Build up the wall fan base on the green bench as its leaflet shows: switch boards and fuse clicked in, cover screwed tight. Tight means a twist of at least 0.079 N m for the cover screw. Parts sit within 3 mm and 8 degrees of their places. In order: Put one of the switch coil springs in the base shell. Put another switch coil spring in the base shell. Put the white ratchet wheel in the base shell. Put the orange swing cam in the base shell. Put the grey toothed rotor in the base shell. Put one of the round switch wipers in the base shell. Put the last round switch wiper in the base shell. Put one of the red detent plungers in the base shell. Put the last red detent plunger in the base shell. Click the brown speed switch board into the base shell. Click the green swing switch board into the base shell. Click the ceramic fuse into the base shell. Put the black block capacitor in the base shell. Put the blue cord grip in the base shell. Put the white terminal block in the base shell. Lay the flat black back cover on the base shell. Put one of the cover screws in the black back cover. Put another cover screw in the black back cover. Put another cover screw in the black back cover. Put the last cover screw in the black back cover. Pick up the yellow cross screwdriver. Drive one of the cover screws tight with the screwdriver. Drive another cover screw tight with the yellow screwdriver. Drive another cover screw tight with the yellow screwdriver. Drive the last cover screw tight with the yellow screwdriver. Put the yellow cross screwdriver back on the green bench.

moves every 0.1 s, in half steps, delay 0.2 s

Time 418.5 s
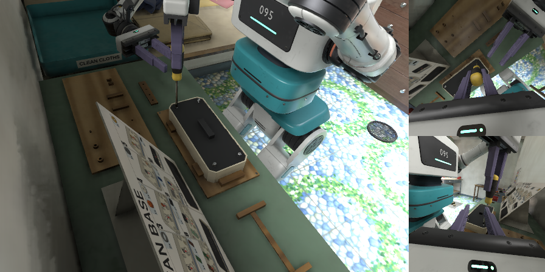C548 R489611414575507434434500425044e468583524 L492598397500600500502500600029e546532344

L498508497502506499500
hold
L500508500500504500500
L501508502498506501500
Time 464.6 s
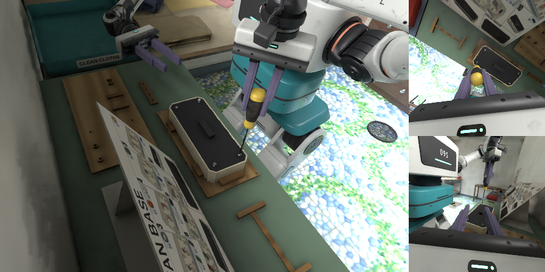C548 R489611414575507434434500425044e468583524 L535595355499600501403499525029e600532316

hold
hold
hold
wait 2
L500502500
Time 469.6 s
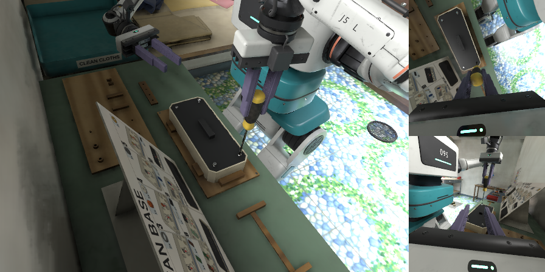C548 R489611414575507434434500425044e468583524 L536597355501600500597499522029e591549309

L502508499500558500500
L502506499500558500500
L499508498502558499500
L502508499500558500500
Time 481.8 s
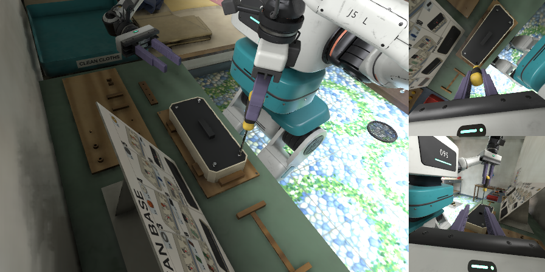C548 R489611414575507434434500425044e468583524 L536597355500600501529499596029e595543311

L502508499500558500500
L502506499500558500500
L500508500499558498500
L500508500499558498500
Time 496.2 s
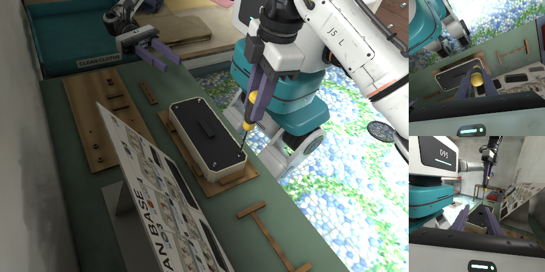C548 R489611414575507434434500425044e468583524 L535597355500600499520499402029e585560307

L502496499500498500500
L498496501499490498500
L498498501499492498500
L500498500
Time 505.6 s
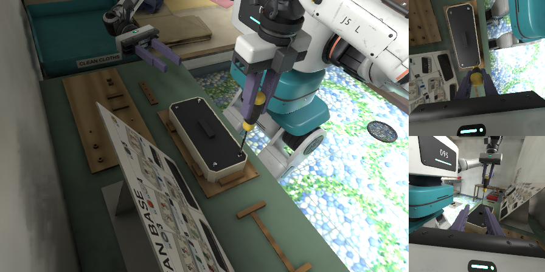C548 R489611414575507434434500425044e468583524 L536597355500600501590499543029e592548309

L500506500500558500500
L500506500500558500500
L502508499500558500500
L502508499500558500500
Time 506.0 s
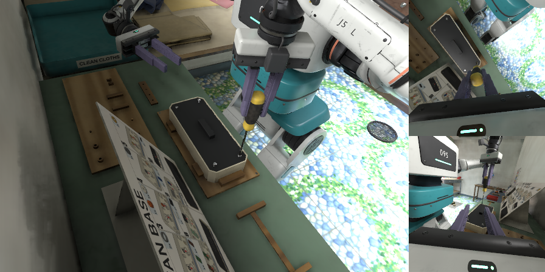C548 R489611414575507434434500425044e468583524 L536598355501600500600499500029e590551308

L502508499500558500500
L502508499500558500500
L502508499500558500500
L498508501499558498500
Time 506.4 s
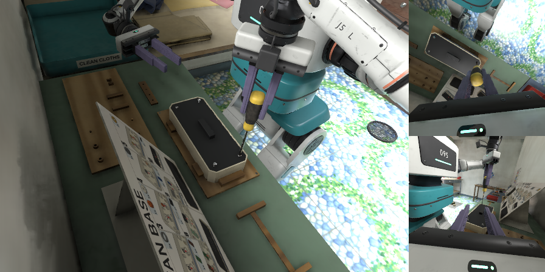C548 R489611414575507434434500425044e468583524 L536598355500600500591500458029e589554307

L498508501499558498500
L499508496502558499500
L500508497502558499500
L500506500500556500500
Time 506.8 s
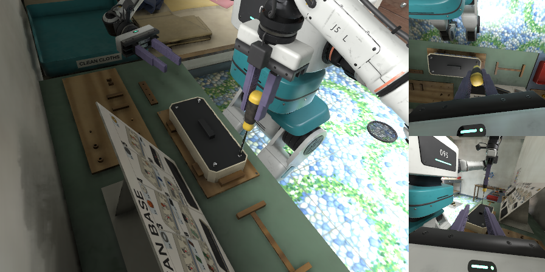C548 R489611414575507434434500425044e468583524 L536598355500600499565499424029e587557307

L503508500498558501500
L502508499500558500500
L498502501499542498500
L498498501499516498500
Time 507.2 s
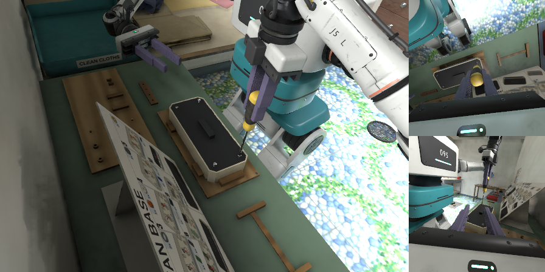C548 R489611414575507434434500425044e468583524 L536598355499600500527500404029e586560307

L502496499500498500500
L502496499500492500500
L502498499500494500500
L500498500
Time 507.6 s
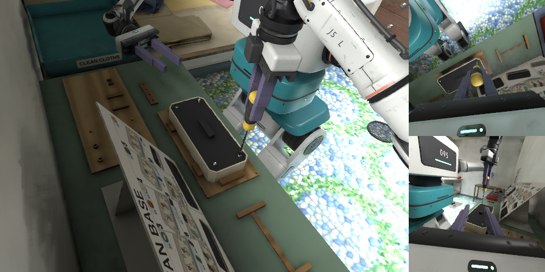C548 R489611414575507434434500425044e468583524 L536597355500600500517500401029e585561307

L500498500
hold
L500498500
hold
L500498500
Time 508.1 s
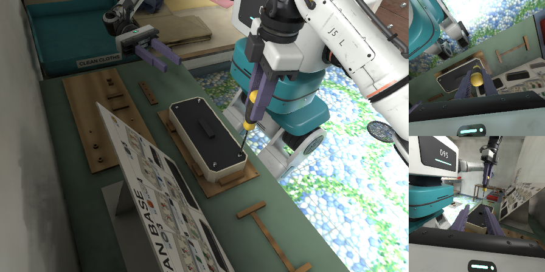C548 R489611414575507434434500425044e468583524 L536597354500600500519500402029e585560307

hold
L500498500
hold
L500498500
hold
L500498500
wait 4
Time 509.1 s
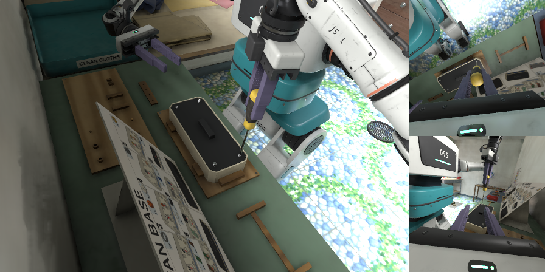C548 R489611414575507434434500425044e468583524 L536596354500600500519500402029e585560307

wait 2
Le501490502
L500500500500480500500e515472504
L500498500500444500500e532444507
L500498500500418500500e534444510
L500500500500412500500e523464508
L500500500500412500500e513480505
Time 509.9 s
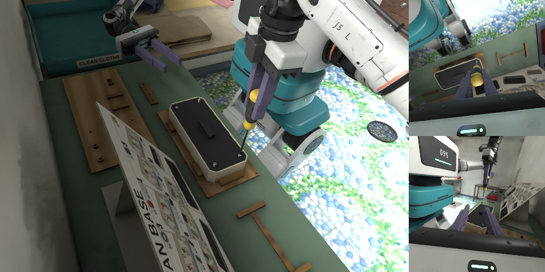C548 R489611414575507434434500425044e468582524 L536596354500600500538499407029e588554308

L500498500500412500500e508484504
L500498500500412500500e508486504
L502500499500410500500e508484504
L502500499500410500500e508484504
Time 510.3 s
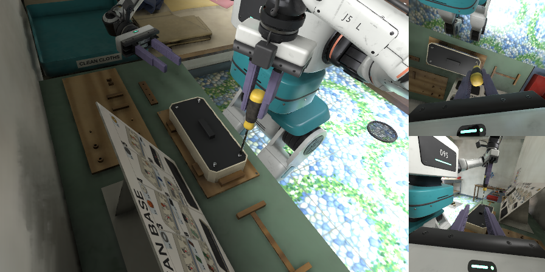C548 R489611414575507434434500425044e468583524 L536596355501600500587499452029e592548309

L500498500500412500500e507484507
L501498502500412500500e506484508
L500498500500412500500e506484508
L500500500500412500500e506484508
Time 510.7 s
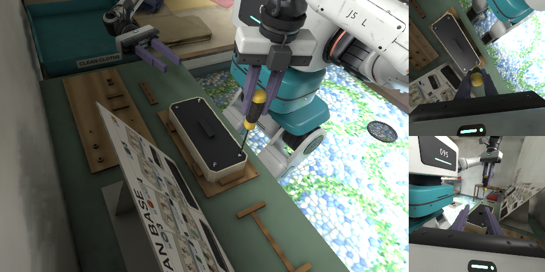C548 R489611414575507434434500425044e468583524 L536596355501600500598499518029e594544310

L501500502500410500500e506484508
L501500502500410500500e506484508
L500500500500412500500e507484507
L499500498502412499500e507484507
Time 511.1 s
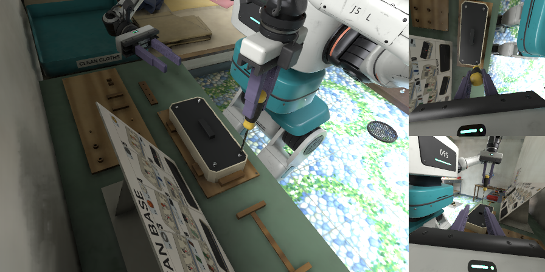C548 R489611414575507434434500425044e468583524 L536596355500600501565499576029e596541311

L499498498502410499500e509484509
L500500500500410500500e509484509
L500500500500412500500e509484509
L500500500500412500500
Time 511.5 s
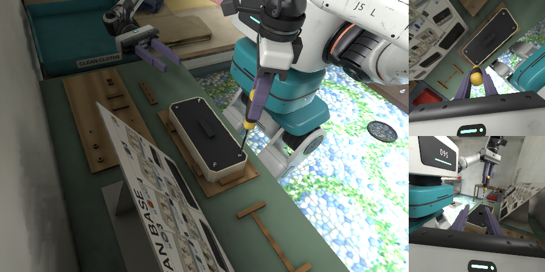C548 R489611414575507434434500425044e468583524 L536596355501600501502499600029e598537313

L500500500500412500500
L501500502500412500500
L501498502500410500500
L500498500500410500500
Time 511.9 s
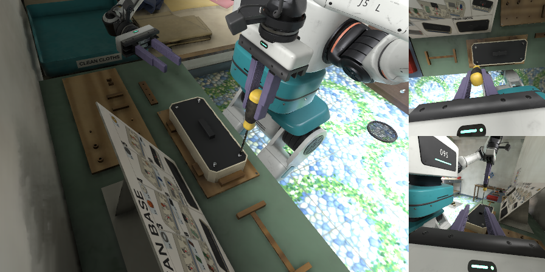C548 R489611414575507434434500425044e468583524 L536596355500600501439499579029e599534315

L500500500500412500500
L500500500500412500500
L498500501500410500500e507478517
L498500501500432500500e506480515
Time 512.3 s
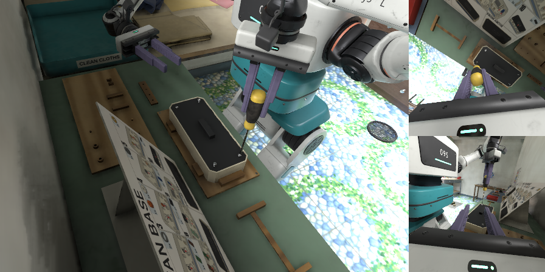C548 R489611414575507434434500425044e468583524 L536596355499600501403499523029e601532316

L499498498500468500500
hold
L500500500
hold
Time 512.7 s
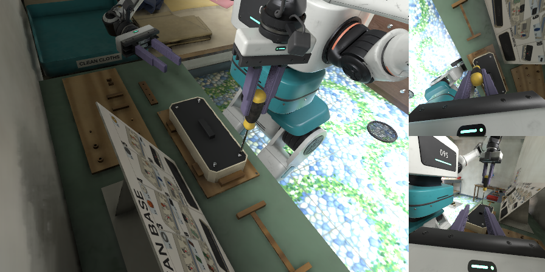C548 R489611414575507434434500425044e468583524 L535596355499600500403499475029e602528319

hold
L500500500500500500500
hold
hold
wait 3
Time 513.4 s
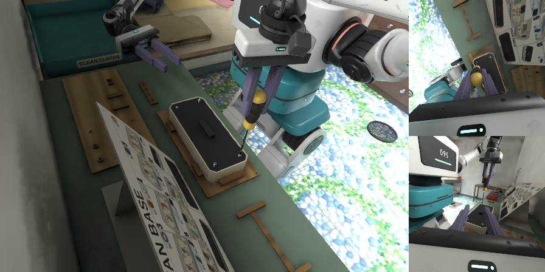C548 R489611414575507434434500425044e468583524 L535596355499600500403499475029e602528319

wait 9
L498498501
hold
hold
hold
hold
hold
hold
hold
L500502500
L500504500
L500504500
L500504500
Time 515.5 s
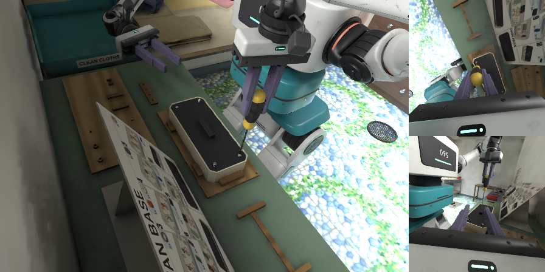C548 R489611414575507434434500425044e468583524 L535596355499600500403499475029e602528319

L500504500
L500504500
L500504500
L500504500
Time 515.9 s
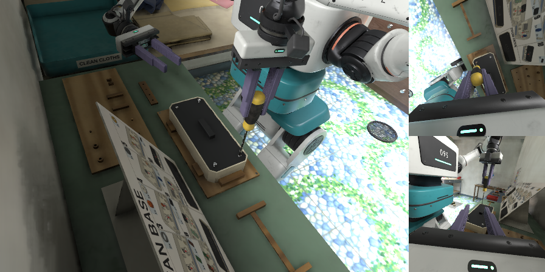C548 R489611414575507434434500425044e468583524 L535597355500600500403500475029e602528319

L500506500
hold
L500504500
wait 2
L500506500
hold
L499508498
L500508500500512500500
L500508500500536500500
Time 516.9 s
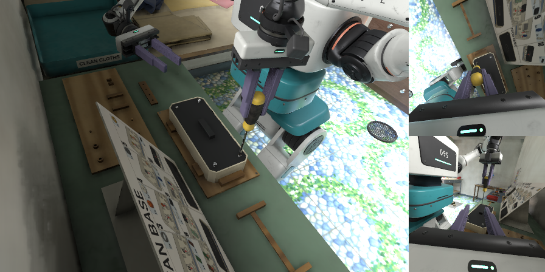C548 R489611414575507434434500425044e468583524 L535598355499600500403499475029e602529318

L500508500500552500500
L500508500500556500500
L500506500500550500500
L500500500500478500500
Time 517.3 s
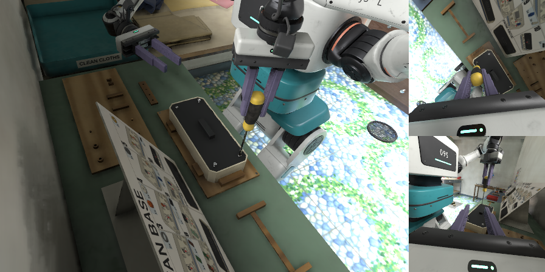C548 R489611414575507434434500425044e468583524 L535598355500600500400500507029e600531317

hold
hold
hold
hold
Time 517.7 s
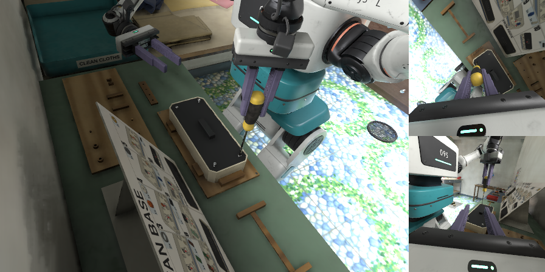C548 R489611414575507434434500425044e468583524 L535598355500600500400500497029e600531317

L500488500
L497476500
L488462494e498482511
L475458486
L454474473
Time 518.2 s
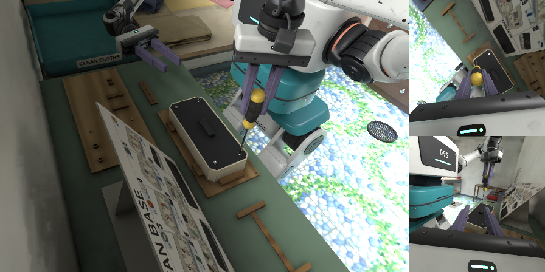C548 R489611414575507434434500425044e468583524 L535595355500600500400500498029e600530317

L439494465
L439508465
L450516471
L472522485
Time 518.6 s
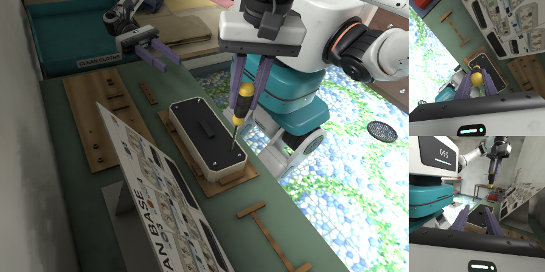C548 R489611414575507434433500425044e468583524 L526589350500600500400500498029e594528319

L492524496e499502498
L500516500
L500504500
hold
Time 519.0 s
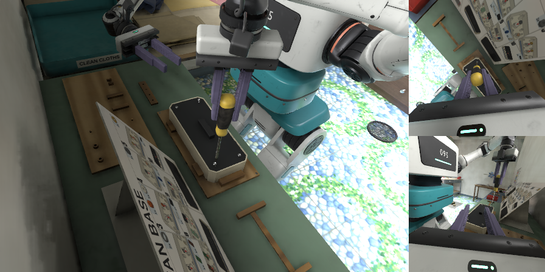C548 R489611414575507434434500425044e468583524 L519594346500600500400500498029e589529319

hold
L500498503
L501498504
hold
hold
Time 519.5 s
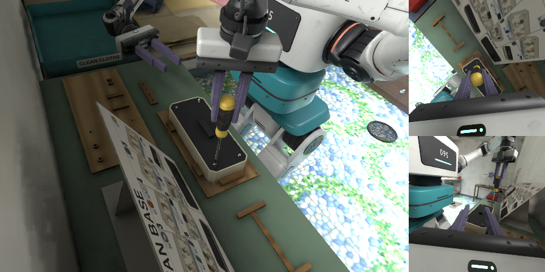C548 R489611414575507434434500425044e468583524 L519595346500600500400500498029e589529319

L500500500
hold
hold
hold
hold
hold
hold
hold
hold
L500498500
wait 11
L498502501
hold
L500504500
hold
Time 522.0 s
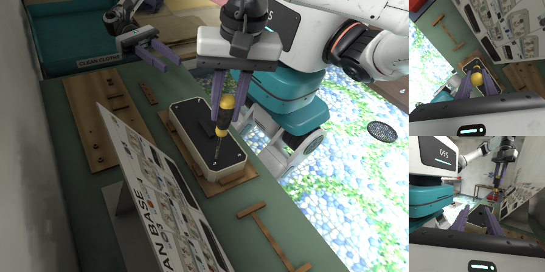C548 R489611414575507434434500425044e468583524 L519594347500600500400500498029e589529319

L500504500
L500504500
hold
L502502499
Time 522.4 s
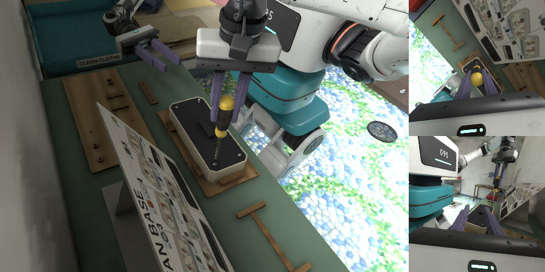C548 R489611414575507434434500425044e468583524 L519595347500600500400500498029e589529319

L500504500
L500504500
hold
L500500500
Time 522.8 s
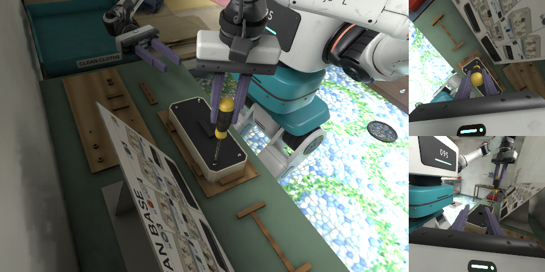C548 R489611414575507434434500425044e468583524 L519596347500600500400500498029e589529319

hold
hold
hold
hold
hold
L500502500
hold
L500504500
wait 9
L499502498
hold
L500504497
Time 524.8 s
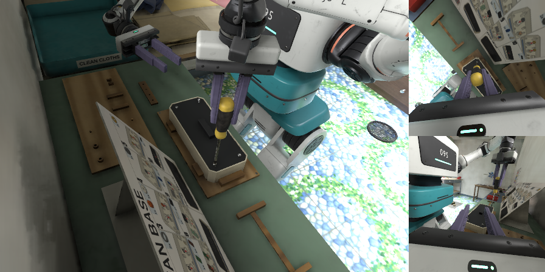C548 R489611414575507434434500425044e468583524 L519596347500600500400500498029e589529319

hold
L500504500
hold
hold
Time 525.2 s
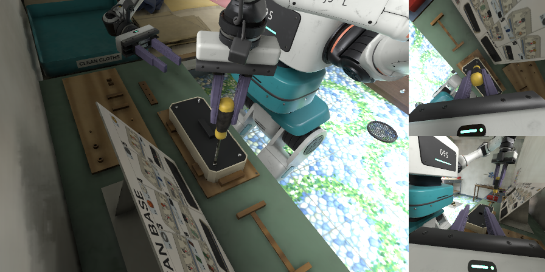C548 R489611414575507434434500425044e468583524 L519596347500600500400500498029e589530318

L500502500
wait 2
L503504500
hold
L500504500
hold
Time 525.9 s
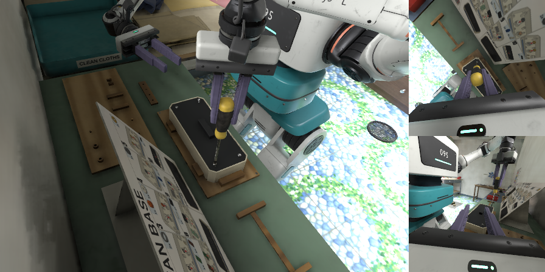C548 R489611414575507434434500425044e468583524 L519596347500600500400500498029e589530319

hold
L500502500
hold
L499504498
L497504500
hold
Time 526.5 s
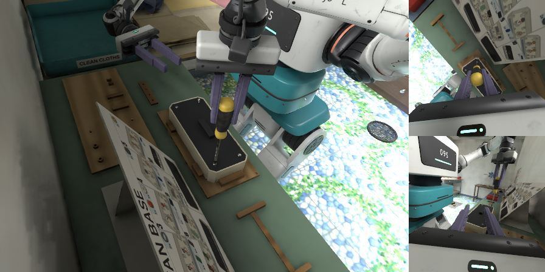C548 R489611414575507434434500425044e468583524 L519596347500600500400500498029e589530319

L500504500
hold
hold
L500502500
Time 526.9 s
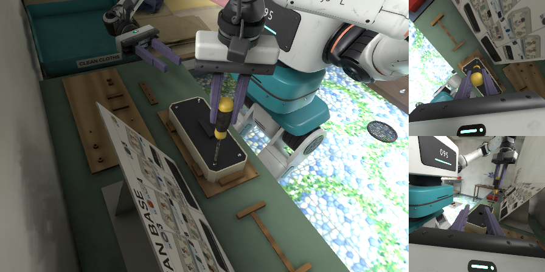C548 R489611414575507434434500425044e468583524 L519596347500600500400500498029e588530319

hold
hold
L500504500
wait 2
L500498500
hold
L502496499501500502500
L502494499
L500494500
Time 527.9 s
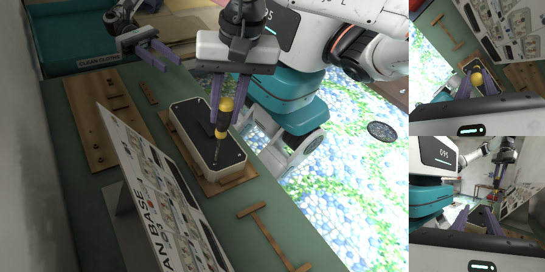C548 R489611414575507434434500425044e468583524 L519596347500600500400500498029e589530319

hold
hold
hold
hold
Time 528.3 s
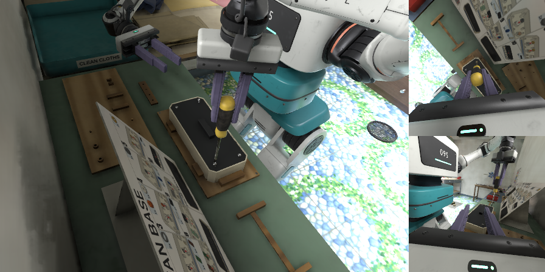C548 R489611414575507434434500425044e468583524 L519595347499600500400499498029e589530318

hold
hold
hold
hold
hold
hold
hold
L502500499
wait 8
L500502500
L500504500
L500506500
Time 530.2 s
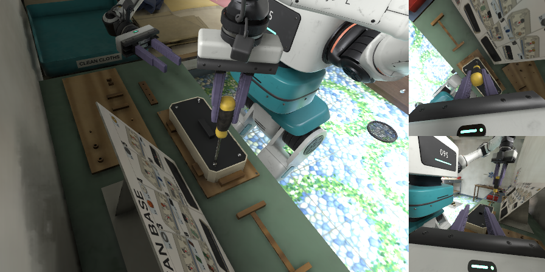C548 R489611414575507434434500425044e468583524 L519595347499600500400499498029e590530318

L500506500
L502506499
hold
hold
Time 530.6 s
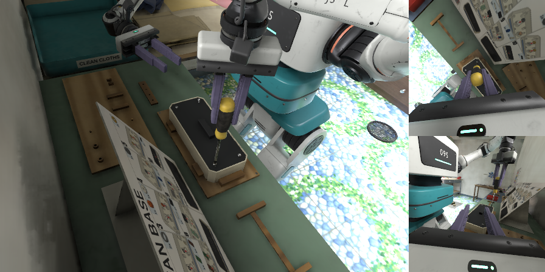C548 R489611414575507434434500425044e468583524 L519596347499600500400499498029e589530318

L497500500
hold
L500500500
hold
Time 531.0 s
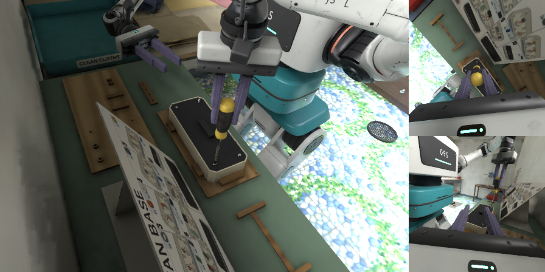C548 R489611414575507434434500425044e468583524 L519596347499600501400499498029e589530318

hold
hold
hold
hold
hold
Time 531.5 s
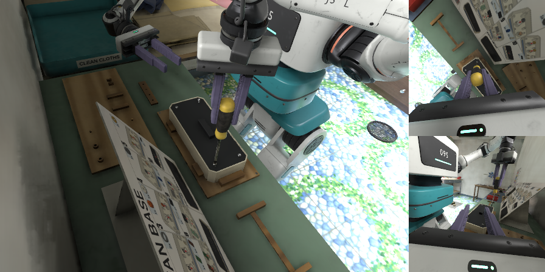C548 R489611414575507434434500425044e468583524 L519596347499600500400499498029e589530318

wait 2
L500502500
hold
L500504500
L500504500500504500500
L500504500500510500500
L500504500500514500500
L500504500500516500500
L500504500500516500500
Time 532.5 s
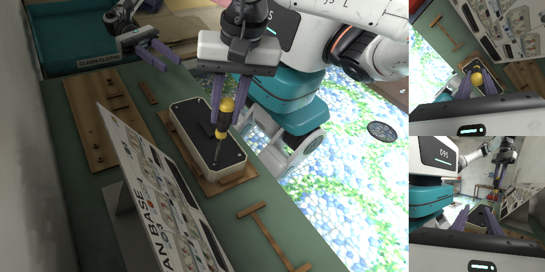C548 R489611414575507434434500425044e468583524 L519596347499600500400499503029e589530318

L500504500500516500500
L500504500500516500500
L499504498502516499500
L499504498502516499500
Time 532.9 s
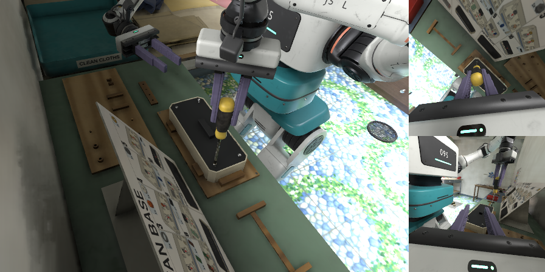C548 R489611414575507434434500425044e468583524 L519596347499600500401499515029e589531317

L500504500500516500500
L500504500500516500500
L500504500500516500500
L500504500500516500500
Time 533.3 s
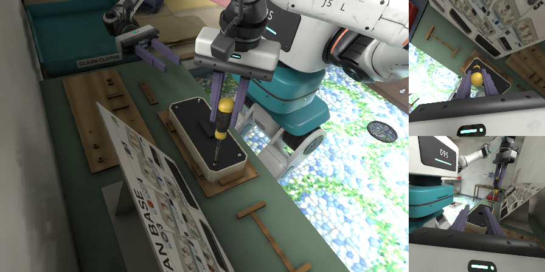C548 R489611414575507434434500425044e468583524 L519596347499600501404499527029e588532317

L500504500500518500500
L500504500500518500500
L500502500500516500500
L500504500500516500500
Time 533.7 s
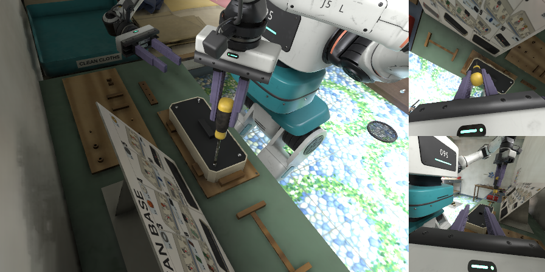C548 R489611414575507434434500425044e468583524 L519596347500600501408499539029e588533316

L500504500500516500500
L500504500500516500500
L501504502500516500500
L501504502500516500500
